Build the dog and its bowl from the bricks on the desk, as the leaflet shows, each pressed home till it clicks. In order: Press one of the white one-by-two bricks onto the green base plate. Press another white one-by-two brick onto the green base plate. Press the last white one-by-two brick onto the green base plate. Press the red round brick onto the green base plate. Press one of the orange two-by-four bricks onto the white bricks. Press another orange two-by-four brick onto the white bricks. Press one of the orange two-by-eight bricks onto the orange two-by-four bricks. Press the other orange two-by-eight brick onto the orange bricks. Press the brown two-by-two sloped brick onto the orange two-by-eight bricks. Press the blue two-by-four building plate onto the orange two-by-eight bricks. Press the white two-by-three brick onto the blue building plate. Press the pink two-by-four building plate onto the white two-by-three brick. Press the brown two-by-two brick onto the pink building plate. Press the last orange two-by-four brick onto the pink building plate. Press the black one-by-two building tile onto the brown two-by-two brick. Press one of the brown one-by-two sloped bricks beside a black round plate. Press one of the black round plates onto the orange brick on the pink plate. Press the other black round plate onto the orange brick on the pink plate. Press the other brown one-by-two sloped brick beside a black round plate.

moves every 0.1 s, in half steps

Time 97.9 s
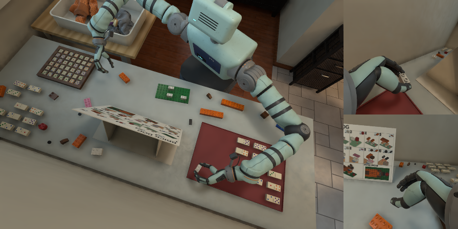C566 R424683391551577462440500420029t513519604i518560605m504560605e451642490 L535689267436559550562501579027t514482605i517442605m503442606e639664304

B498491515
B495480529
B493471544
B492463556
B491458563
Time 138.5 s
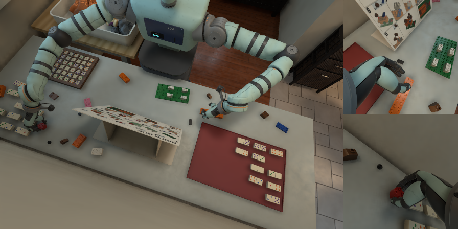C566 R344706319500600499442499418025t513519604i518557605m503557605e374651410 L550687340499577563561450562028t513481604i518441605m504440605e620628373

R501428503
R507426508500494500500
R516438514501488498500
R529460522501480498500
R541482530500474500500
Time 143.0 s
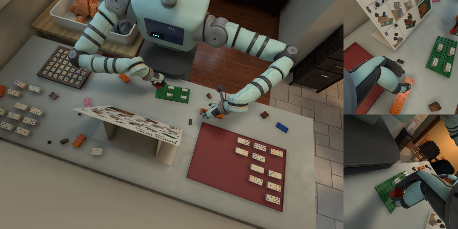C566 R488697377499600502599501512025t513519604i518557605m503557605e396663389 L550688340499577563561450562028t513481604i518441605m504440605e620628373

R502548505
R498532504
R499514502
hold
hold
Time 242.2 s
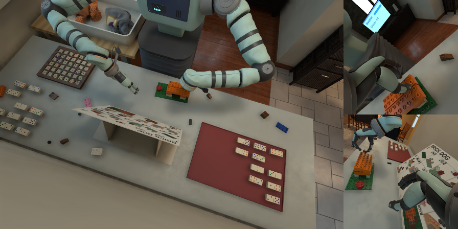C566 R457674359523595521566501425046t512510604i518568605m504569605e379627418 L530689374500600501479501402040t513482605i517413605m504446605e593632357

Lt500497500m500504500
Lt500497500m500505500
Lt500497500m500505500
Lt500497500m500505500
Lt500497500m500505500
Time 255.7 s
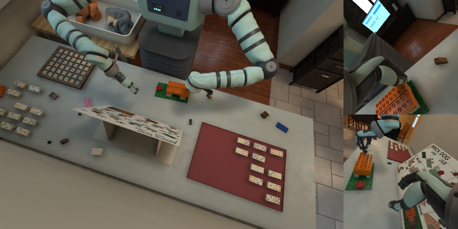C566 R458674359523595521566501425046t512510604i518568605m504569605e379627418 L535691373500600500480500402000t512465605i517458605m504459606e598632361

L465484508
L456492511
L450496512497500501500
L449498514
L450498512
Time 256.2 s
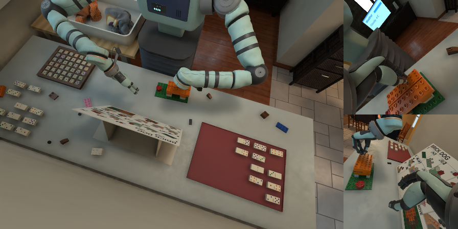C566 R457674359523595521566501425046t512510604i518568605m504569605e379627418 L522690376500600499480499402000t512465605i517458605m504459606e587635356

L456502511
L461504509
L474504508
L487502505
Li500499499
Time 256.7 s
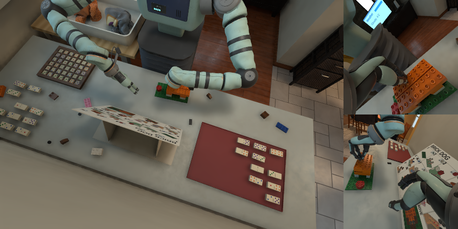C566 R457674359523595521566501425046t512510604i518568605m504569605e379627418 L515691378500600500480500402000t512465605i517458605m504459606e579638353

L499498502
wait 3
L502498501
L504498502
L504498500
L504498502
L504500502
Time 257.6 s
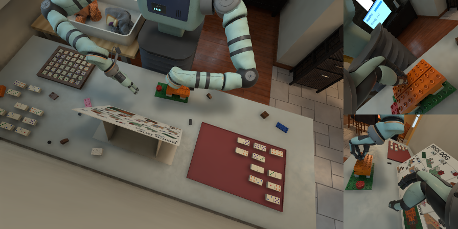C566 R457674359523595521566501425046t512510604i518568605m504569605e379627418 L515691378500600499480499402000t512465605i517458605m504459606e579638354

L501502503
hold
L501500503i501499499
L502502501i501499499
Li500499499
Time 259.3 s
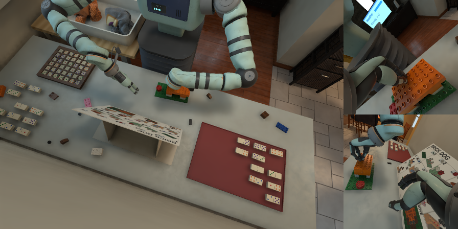C566 R457674360523595521566501425046t512510604i518568605m504569605e379627418 L515693378500600500480500402000t513465605i518457606m504459606e579639354

hold
L503516503
L504518502
hold
L502498501500500500500
Li500499499
hold
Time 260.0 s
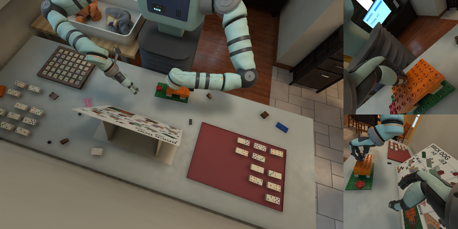C566 R457674359523595521566501425046t512510604i518568605m504569605e379627418 L515693377500600499480499402000t512465605i517457606m504459606e579639354

hold
hold
hold
hold
L501498503
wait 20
Li500499500
L501498503
L501496503
L501492503
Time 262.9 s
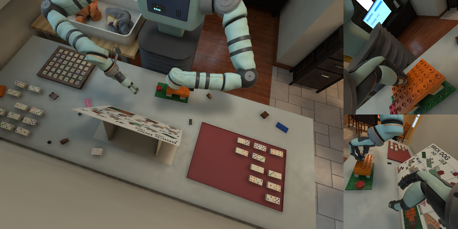C566 R457674359523595521566501425046t512510604i518568605m504569605e379627418 L515693378500600500480500402000t512465605i517457606m504459606e579639354

L503490503
L507492503
L509496504
L511500505502502501500
hold
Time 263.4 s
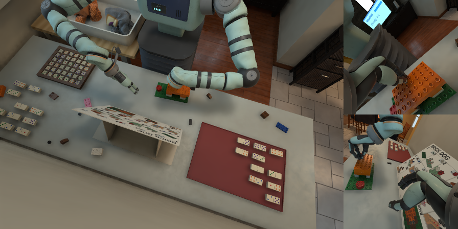C566 R457674359523595521566501425046t512510604i518568605m504569605e379627418 L517692378500600500480500402000t512465605i517457606m504459606e581638354

L503500503500500500500
L501502503i500499500
hold
L501500503
L499500502
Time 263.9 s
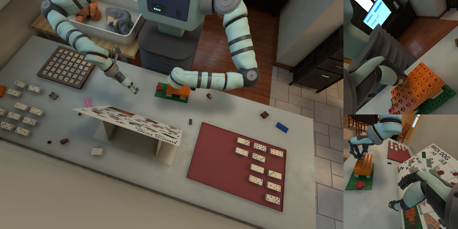C566 R457674359523595521566501425046t512510604i518568605m504569605e379627418 L517693379500600500480500402000t512465605i517457606m504459606e581639355

L500502500
L502502501
L502502501i500500499
L502504501i500500499
hold
L502506501t501495498
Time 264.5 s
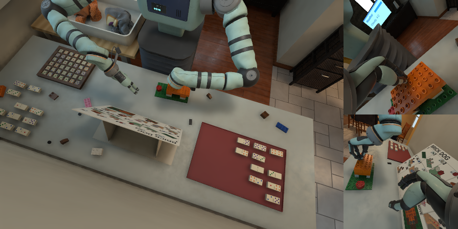C566 R457674360523595521566501425046t512510604i518568605m504569605e379627418 L517693379500600500480500402000t512465605i517458605m504460605e581639355

L500508500
Li500499499
L501510498t501492498i500501499m500499500
Lt501491497i500502498m500501500
L501512498t502484495i500505497m500504499
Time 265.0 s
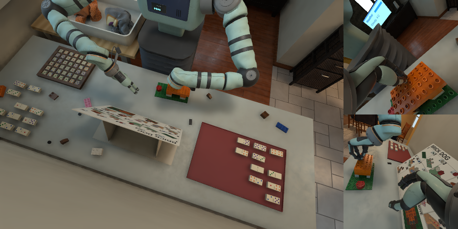C566 R457674360523595521566501425046t512510604i518568605m504569605e379627418 L517694379500600501480500402000t512465605i518458605m504461603e581640355

Lt502483495i499506497
L502512496t502482494i499506496m500504500
L502514496
L501516498
L501518498
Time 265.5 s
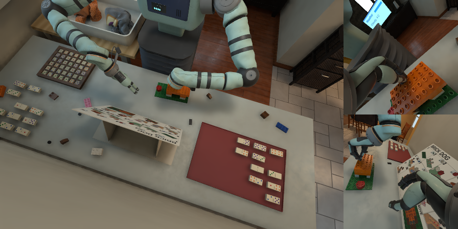C566 R457674360523595521566501425046t512510604i518568605m504569605e379627418 L517694379500600501480500402000t512462605i517456605m503464603e581640355

hold
L502518496
L502520496
L502522496
L501498498500500500500
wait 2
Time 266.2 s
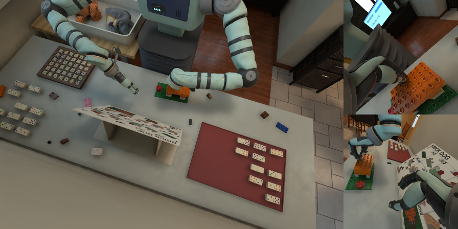C566 R457674359523595521566501425046t512510604i518568605m504569605e379627418 L517694378500600501480501402000t512461605i517455605m503463604e581639355

hold
hold
R501498503
Lt500502500i500501500m500495501
L502502501498500499500
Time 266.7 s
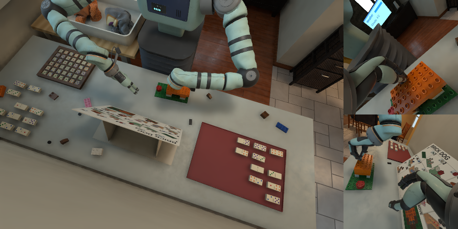C566 R457674359523595521566501425046t512510604i518568605m504569605e379627418 L517694379500600501480501402000t512462605i517455605m503462604e581639355

Lt501495498i500505499m500497501
Lt501490495i500508497m501500500
Lt502485494i499510496m500504499
Lt502485495m500504499
L503496499
L502488501t502488496i500508497m501502500
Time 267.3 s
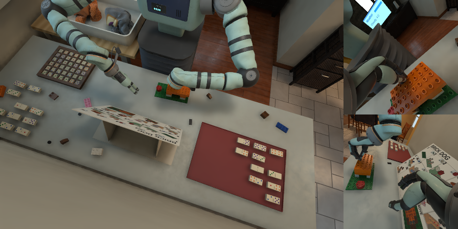C566 R457674359523595521566501425046t512510604i518568605m504569605e379627418 L517693378500600500480500402000t512461604i517455605m503463604e581639355

L502480501t502488495i500509496m501502499
L501476503t500503500i500501500m500495501
L501482503
Lt500495498i499506498m500498500
Lt501491497i499509497m500501500
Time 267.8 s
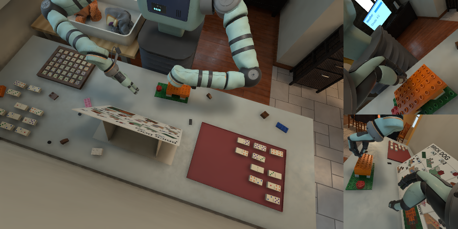C566 R457674359523595521566501425046t512510604i518568605m504569605e379627418 L517689378500600500480500402000t513461604i518455606m504461604e581636353

Lt501491497
hold
Lt501495498i499506497m500499500
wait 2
Lt501491496i500509497m500501500
Lt501489495i500510496
Lt501490496
Lt501492497i499509497
Li498508497
Lt501493497
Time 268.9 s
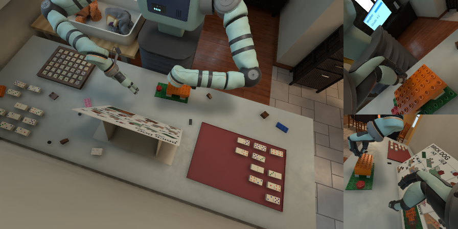C566 R457674359523595521566501425046t512510604i518568605m504569605e379627418 L517689378500600500480500402000t513460604i518455606m504462604e581636353

Lt501494498i498507498m500499500
hold
Li500507497
Lt501495498i500507497
Lt501494498
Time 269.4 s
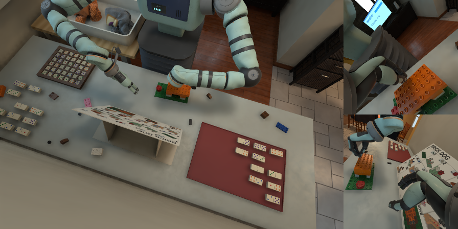C566 R457674359523595521566501425046t512510604i518568605m504569605e379627418 L517689378500600500480500402000t513460604i519455606m503461604e581636353

Lt501492497i499508497m500501500
hold
Lt501493497
Lt501494497i499507497m501500500
Lt501494498m500499500
Lt501493497i498508497m500500499
R499498502 L501496503t501492497
R489498504499504502500 L502488501t500506501i500496501m499488503
R473498505498510504500 L501480498500496500500t500530504i501475502m499472505
R451498511497516507500 L502482495500486500500t500544501i501468501m500457502
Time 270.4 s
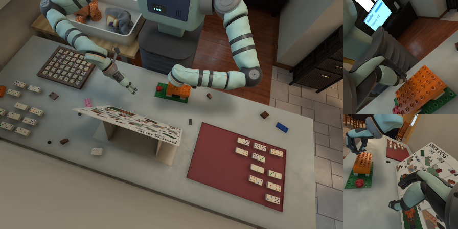C566 R455674360523595520564501423046t512510604i518568605m504569605e378626420 L517688378500600500480500402000t513463604i518452606m503455605e581635353

R432500513495522511500 L504486486500478500500t500538499i500468498
R421500514494526513500 L506492483500474500500i499481497m501481497
R416502516494528513500 L508498482500470500500
R414502516494528513500 L509500480500468500500
R413504513495528515500 L508500477500468500500m500499500
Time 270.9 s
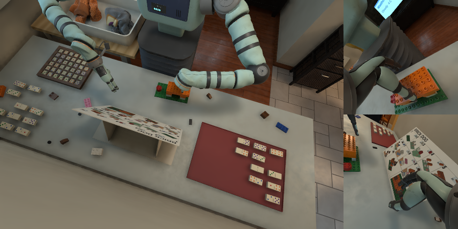C566 R432675363515598510542502409046t512510604i518568605m504569605e370619436 L519686373500600500506500400077t513506605i518416605m504416605e589633355

R415504514495530515500 L508500477500468500500
R414504516493530515500 L507498479499468502500
R416504516494528513500 L507498479499468502500
R416506515494528513500 L509500480500468500500
R415508512494528513500 L509500480500468500500
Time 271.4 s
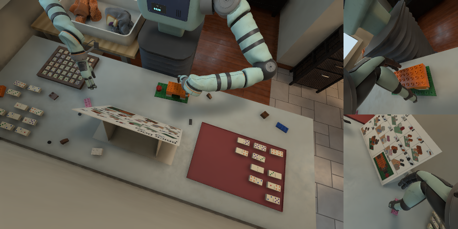C566 R408677367505600502515501401046t512510604i518568605m504569605e367612450 L521687367500600500537500407078t513506605i518415605m504415605e596632360

R415512507498528510500 L507500479500468500500
R414516500499530506500 L506500481500468500500
R414518496499530502500 L506500481500468500500
R413520493499528502500 L507498479498468499500
R413520493499528502500 L509500480498468499500
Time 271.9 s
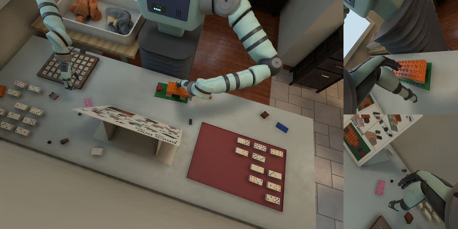C566 R384682367501600500488500401046t512510604i518568605m504569605e367610455 L523687361500600500563500423078t513506605i518415605m504415605e602631364

R415520494500528500500 L507500479499468502500
R415522494500530500500 L507498479499468502500
R415524494501530503500 L509498480500470500500
R416524492501528503500 L509500480500470500500
R416522492499528502500 L507500479500468500500
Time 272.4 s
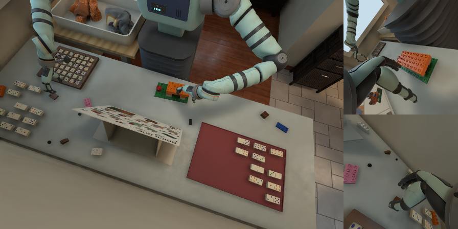C566 R360689365501600501461501408046t512510604i518568605m504569605e367615453 L524687355500600500584500445078t513506605i518415605m504415605e607629367

R420524492499528502500 L509500480500468500500
R436532495499522502500 L509500480499468502500
R457538498499514502500 L510500483499468502500
R480534500499508502500 L513500486498468499500
R496526498 L517500488498468499500
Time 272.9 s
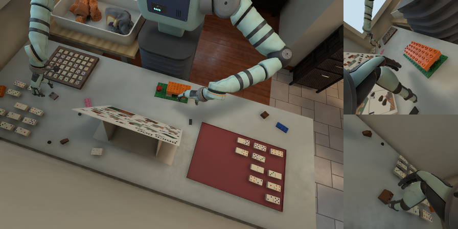C566 R344699364501600500446500416046t512510604i518568605m504569605e369622449 L527688349500600500596500473078t513506605i518415605m503415605e612627371

R502512501 L517500486499468502500e517498521
L517502486500468500500
L517502488500468500500
L517502488500468500500
L517502486500468500500
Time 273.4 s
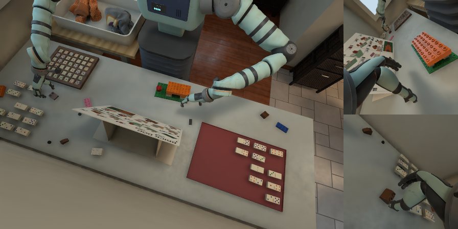C566 R344701364500600500445500416046t512510604i518568605m504569605e369624448 L531689345500600500600500504078t513506605i518415605m504415605e616625376

L515500487498468499500
L517500488498468499500
L517500488499468502500
L517502488499470502500
L517502486500468500500
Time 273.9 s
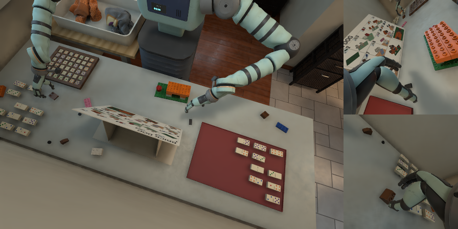C566 R344701364500600500445500416046t512510604i518568605m504569605e369624448 L535690341499600500594501534078t513506605i518415605m503415605e619624380

L516502485498468499500
L515502487498468499500
L515500487500468500500
L516500485500468500500
L517502488500468500500
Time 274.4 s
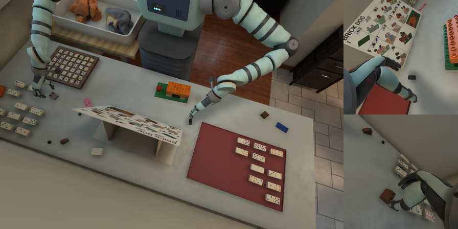C566 R344701364500600500445500416046t512510604i518568605m504569605e369624448 L539691337500600500581500559078t513506605i518415605m503415605e620626383

L517502488498468499500
L517500486498468499500
L517500488500468500500
L515502487500468500500
L515502487498468499500
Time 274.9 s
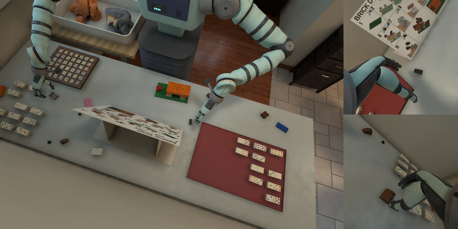C566 R344701364500600500445500416046t512510604i518568605m504569605e369624448 L544692332499600500557500582078t513506605i518415605m503415605e620631387

L517500488498468499500
L521500488498468499500
L534502489500468500500
L548500491500468500500
L560500494501468498500
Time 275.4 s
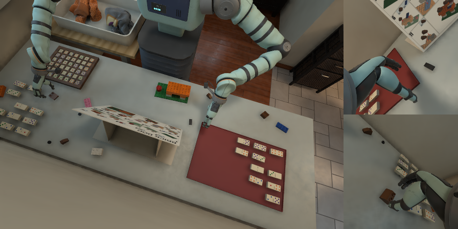C566 R344701363500600500446500416046t512510604i518568605m504569605e369624448 L552693329499600500529500596078t513506605i518415605m503415605e621635390

L570500497499470497500
L574500496498468499500
L574500496500468500500
L573502494501468498500
L573502494499468497500
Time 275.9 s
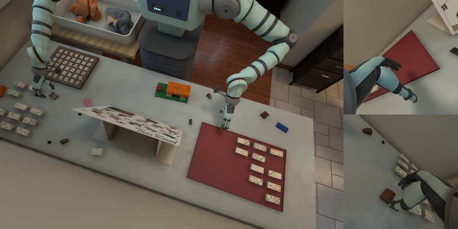C566 R344701364500600500445500416046t512510604i518568605m504569605e369624448 L571694327500600500499500600078t513506605i518415605m503415605e626629397

L573500494498468499500
L572500496500468500500
L572502496501468498500
L572502496499468497500
L572502496498468499500e506488507
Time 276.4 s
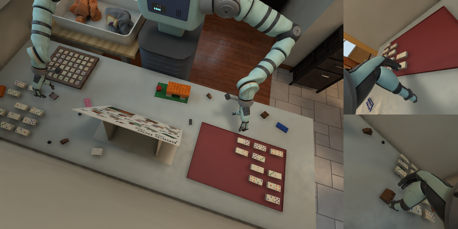C566 R344701364500600500445500416046t512510604i518568605m504569605e369624448 L591695325500600500469500595078t513506605i518415605m503415605e629625402

L572502496500468500500
L576502497500472500500
L582502498501476498500
L587506502501478498500
L591508504498480499500
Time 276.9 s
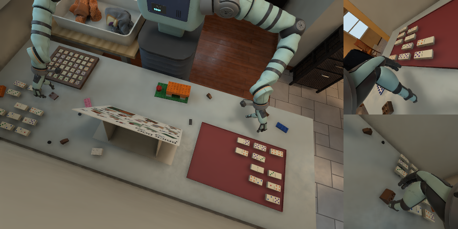C566 R344701363500600500446500416046t512510604i518568605m504569605e369624448 L613697324500600501445499584078t513506605i518415605m503415605e630621405

L591508502498482499500
L590510501499482497500
L589508503501482498500
L589508503500482500500
L591510502498482499500
